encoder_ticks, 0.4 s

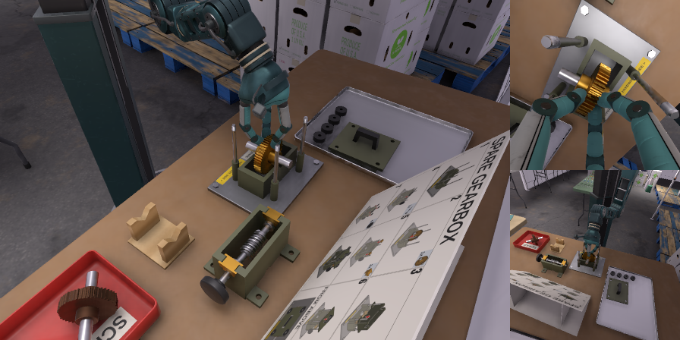R joints 68 3 110 15 -73 160, 253 -352 114, 4 -5 -100, -68 73 -7, 13, tips 0 -21 157, 10 6 154, -10 6 155. Torso joints 730. Base. Camera 120 -893 571, 14 69 -70, 98 -19 1
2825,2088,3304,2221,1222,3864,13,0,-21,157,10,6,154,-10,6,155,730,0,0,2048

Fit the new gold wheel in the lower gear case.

2825,2089,3300,2220,1223,3863,0,0,-1,148,1,1,149,2,-1,148,731,0,0,2048
